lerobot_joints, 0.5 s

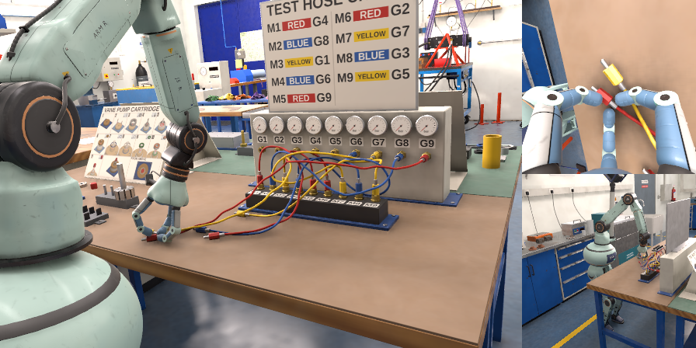R joints -11 38 121 32 34 21, 300 149 807, -31 26 -91, 70 -58 -41, 21, tips 0 -19 131, 16 9 132, -16 9 132. Torso joints 280. Base. Camera -315 -592 1179, 80 55 -25, 55 -83 -9
{"j1.pos": -11.4, "j2.pos": 37.8, "j3.pos": 120.9, "j4.pos": 32.0, "j5.pos": 33.6, "j6.pos": 21.3, "grip.pos": 15, "thumb_x.pos": 0.0, "thumb_y.pos": -19.0, "thumb_z.pos": 131.1, "index_x.pos": 15.5, "index_y.pos": 9.3, "index_z.pos": 131.9, "middle_x.pos": -15.6, "middle_y.pos": 9.1, "middle_z.pos": 132.4, "t1.pos": 280.1, "forward.pos": 0.0, "left.pos": 0.0, "turn_left.pos": 0.0}

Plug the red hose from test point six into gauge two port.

{"j1.pos": -11.4, "j2.pos": 38.2, "j3.pos": 120.8, "j4.pos": 32.1, "j5.pos": 33.3, "j6.pos": 21.3, "grip.pos": 7, "thumb_x.pos": 0.0, "thumb_y.pos": -16.0, "thumb_z.pos": 133.1, "index_x.pos": 9.9, "index_y.pos": 5.0, "index_z.pos": 132.6, "middle_x.pos": -9.2, "middle_y.pos": 4.9, "middle_z.pos": 132.5, "t1.pos": 279.9, "forward.pos": 0.1, "left.pos": 0.0, "turn_left.pos": 0.0}
